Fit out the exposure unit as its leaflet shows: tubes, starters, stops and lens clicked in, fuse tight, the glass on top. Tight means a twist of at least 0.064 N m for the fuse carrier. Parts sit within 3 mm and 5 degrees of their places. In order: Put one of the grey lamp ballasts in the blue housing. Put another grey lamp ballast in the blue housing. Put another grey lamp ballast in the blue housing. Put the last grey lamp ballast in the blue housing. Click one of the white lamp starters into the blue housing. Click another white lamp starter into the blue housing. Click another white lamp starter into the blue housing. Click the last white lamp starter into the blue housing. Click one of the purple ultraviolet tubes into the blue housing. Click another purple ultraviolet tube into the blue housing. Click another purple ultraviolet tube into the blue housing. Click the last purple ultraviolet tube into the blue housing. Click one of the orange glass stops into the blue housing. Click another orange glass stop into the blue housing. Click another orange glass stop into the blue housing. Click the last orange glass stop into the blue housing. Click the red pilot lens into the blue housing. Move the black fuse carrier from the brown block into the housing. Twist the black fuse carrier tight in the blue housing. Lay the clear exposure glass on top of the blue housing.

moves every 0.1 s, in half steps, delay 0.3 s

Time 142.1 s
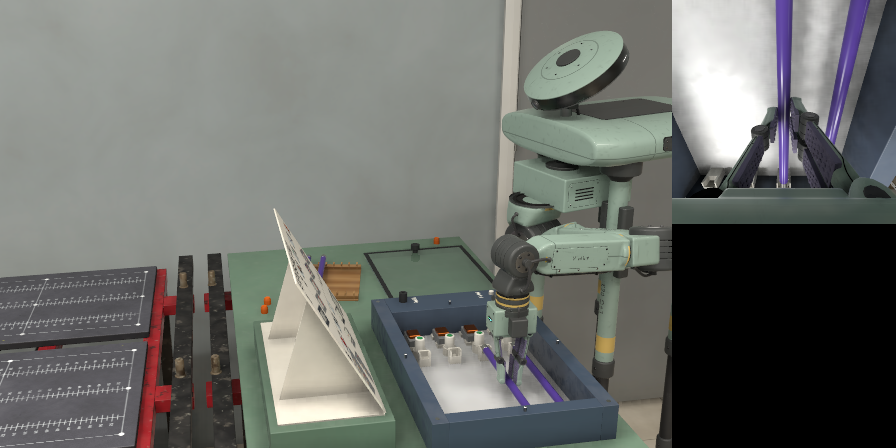C518 R578701617499600500599501515015e659652657

hold
hold
R502504500
hold
hold
R502504500500500498514
R502504500500500498513
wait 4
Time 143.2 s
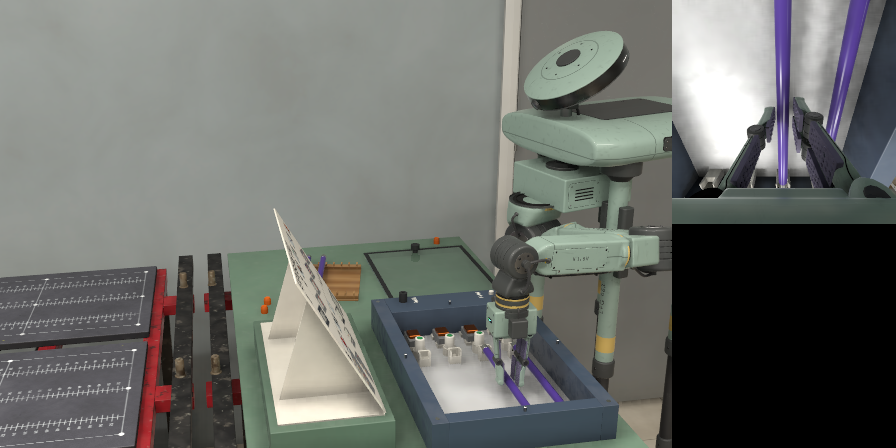C518 R578702617500600500599500515026e659652657

R498486502
R494462505
R478444520
R456442545500502500500
R435450567
R418460585500504500500
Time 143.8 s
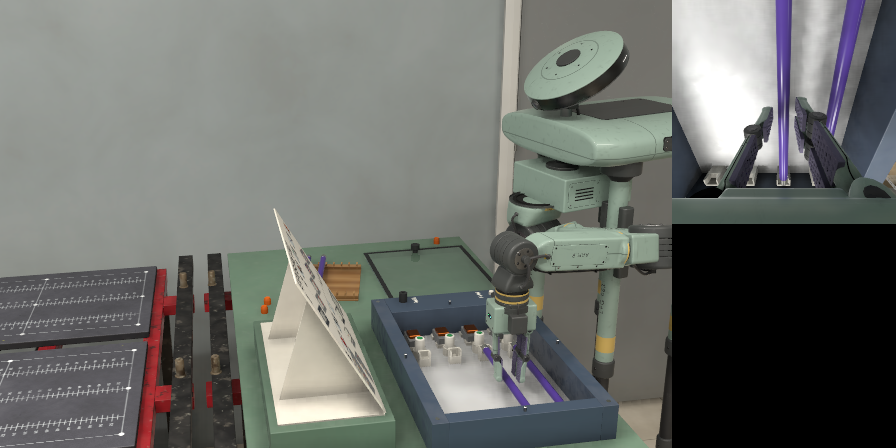C518 R578698618500600500599500515028e658651657

R411470594
R412478598502504500500e434468489
R415484597502504500500e437468492
R416488601502504502500
R416492603502506502500
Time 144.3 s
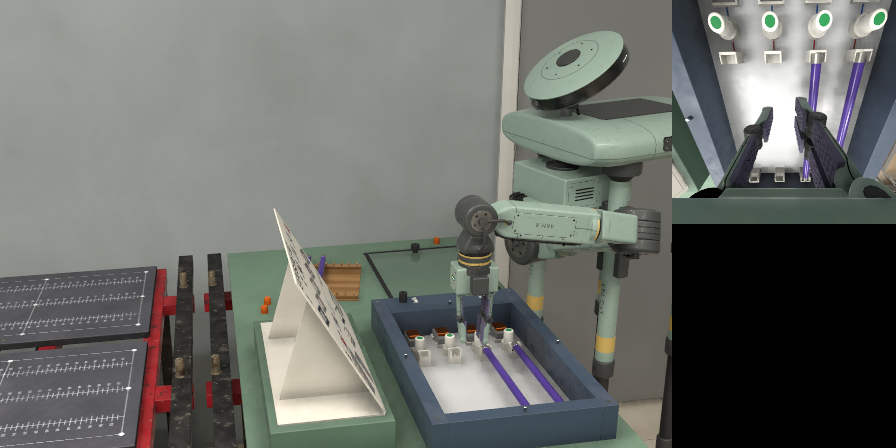C518 R558685638500600499599500512028e643640655

R418492605500506500500e412504483
R419494609500506500500e404506486
R423498608502506502500e405496498
R425498610502506502500e397508498
R427498610e392510505
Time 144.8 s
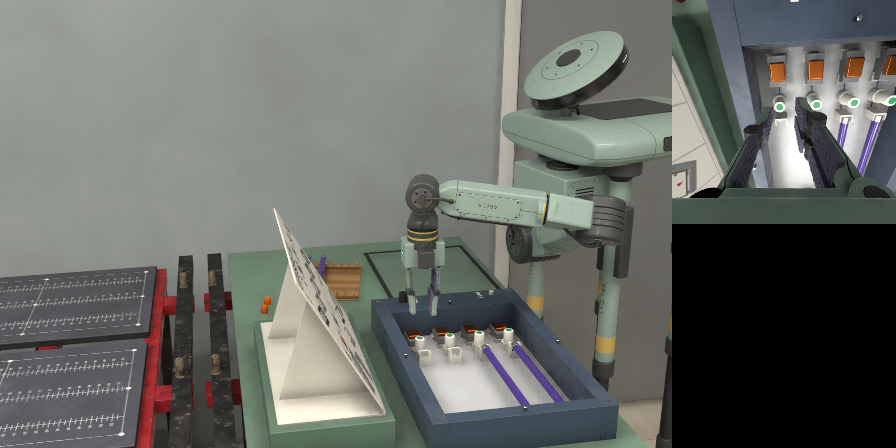C518 R538682663501600499600499508028e626636653

R425500610500504502500
R427502614500506502500e388498528
R431502614500506500500e384516530
R431504616502506500500
R435504615502506502500
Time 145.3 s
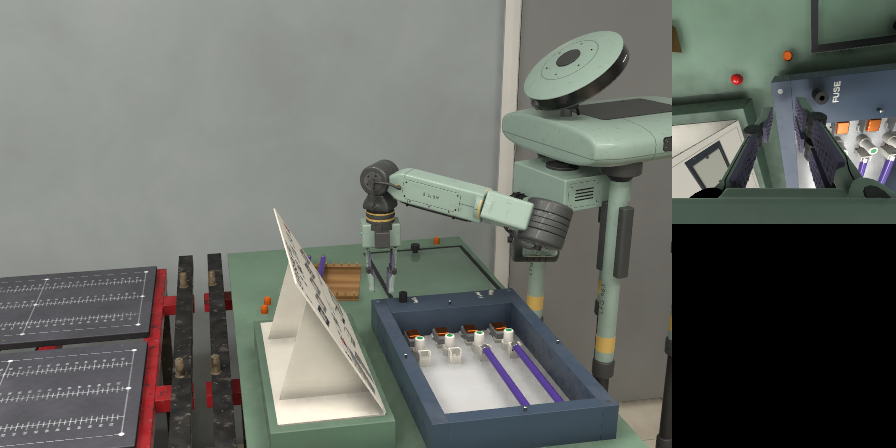C518 R518682692500600500600500503028e598636654

R440504621500506502500
R442508621500504502500
R444510620500504502500
R448514618500504502500
R450518620500504502500
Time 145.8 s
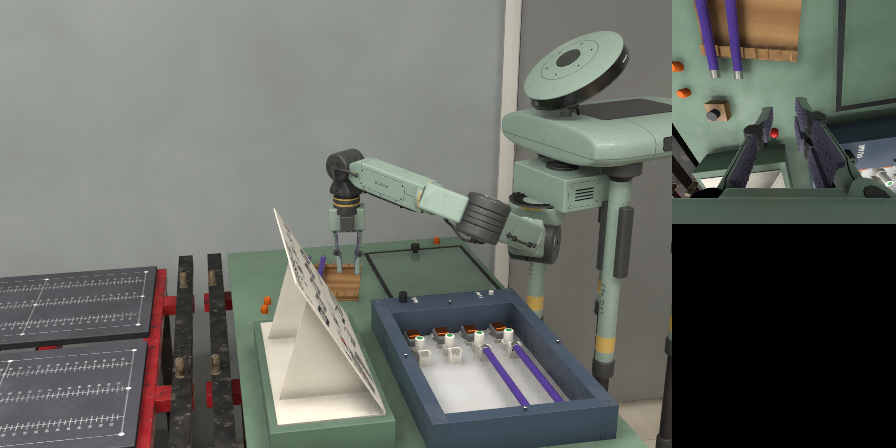C518 R499683727501600500600499498028e564636671

R453524611502504502500
R461530592
R473536567
R485540534500502502500
R495536509
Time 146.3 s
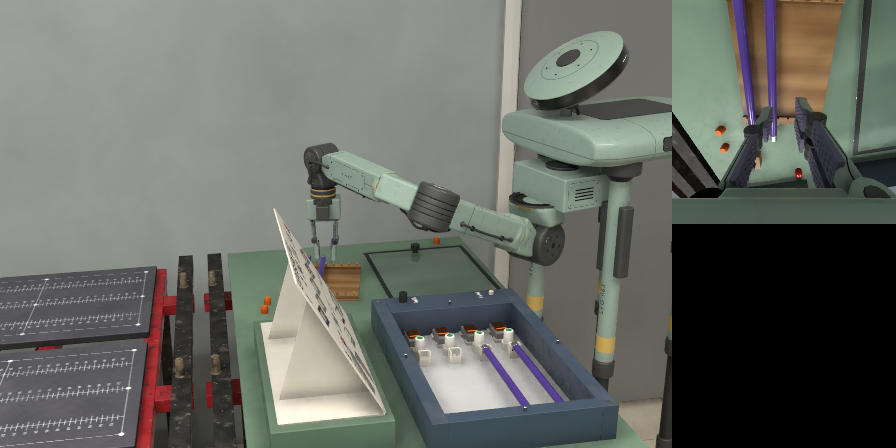C518 R486688758501600500600499494028e544638693

R498526500
R500514498
hold
hold
hold
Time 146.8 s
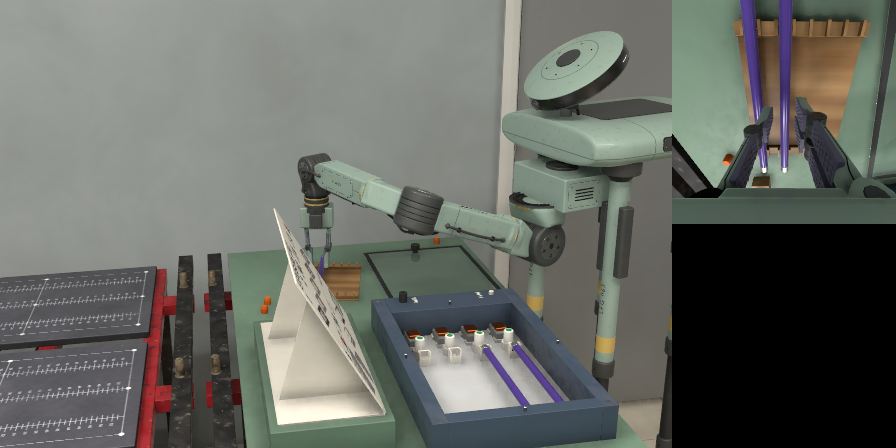C518 R483696765501600500600499493028e541642696

hold
hold
R500514502
R500526504
R502534504
R502530502
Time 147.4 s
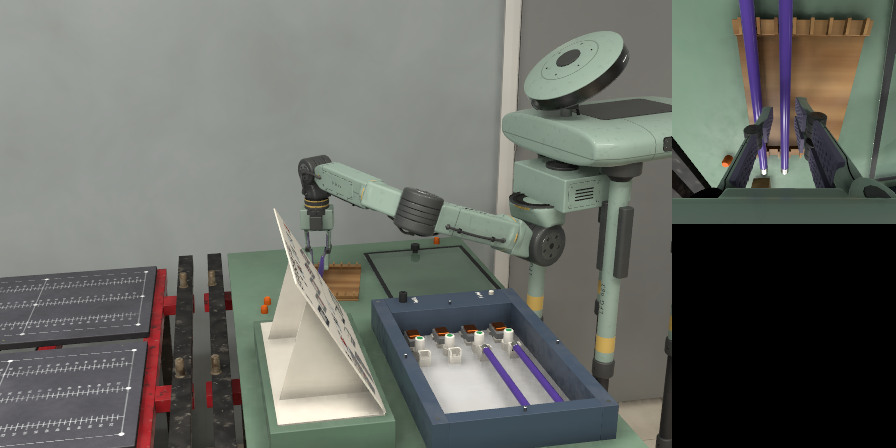C518 R483697765500600500600500493028e541642695

R502524500
R500514500500498502472
R500506500
R500504500500500500500
hold
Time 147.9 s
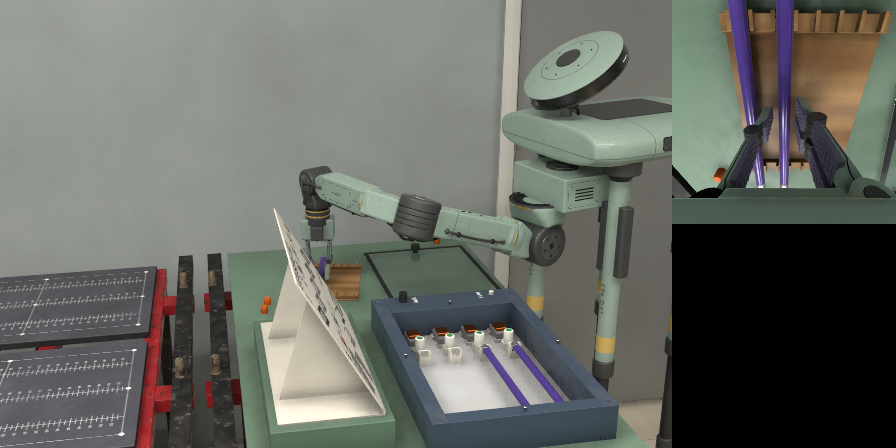C518 R484704765500600500600500493028e541645695

R500500500
R500492500
R500482500
R502462500
R502448500
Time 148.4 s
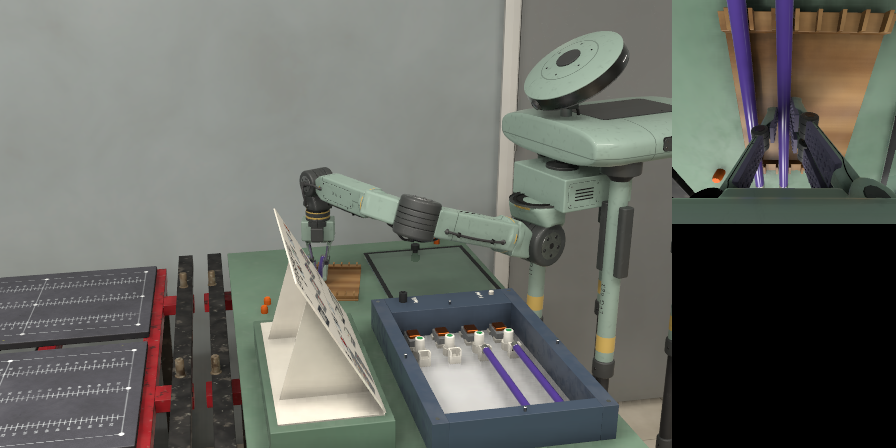C518 R484705765500600500600500494015e541645694

R500448500
R498462500
R498478502
hold
hold
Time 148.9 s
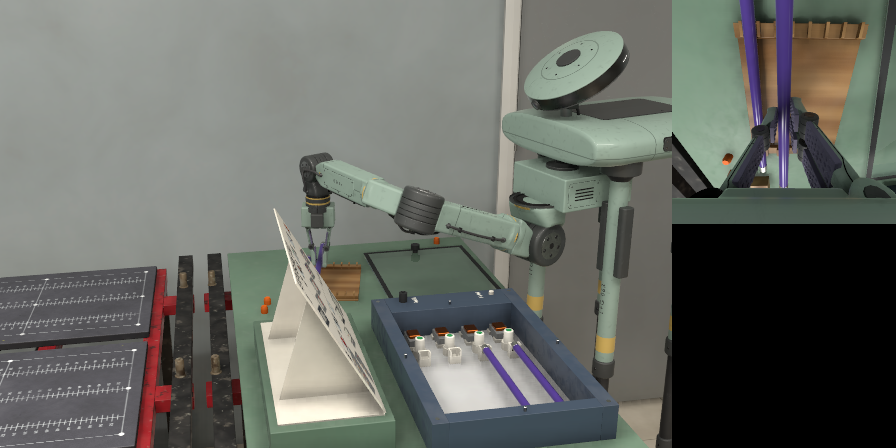C518 R484694765500600500600500494014e542641695

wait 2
R507480487
R515460470
R530452441500498500500e531498449
R544458415e543506427
R552470396502496498500
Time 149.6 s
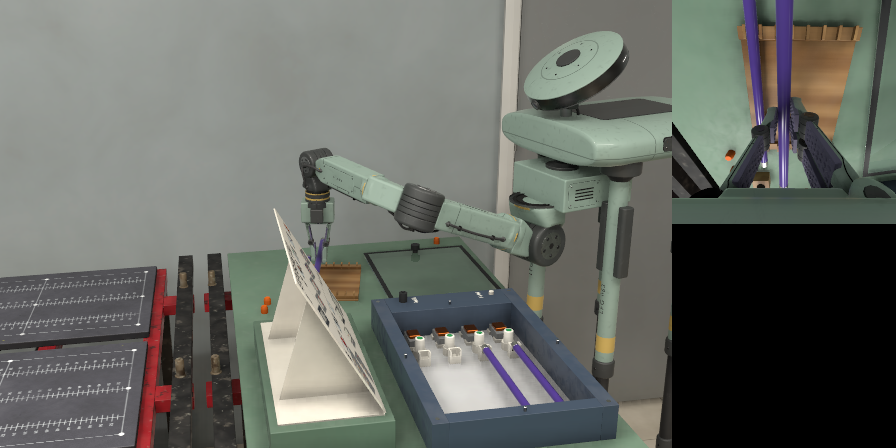C518 R485690763500600500600500494014e544638694

R555478392502496498500
R559484389500496498500
R561488385500496498500
R561490385502494498500
R559492385502494498500e598504436
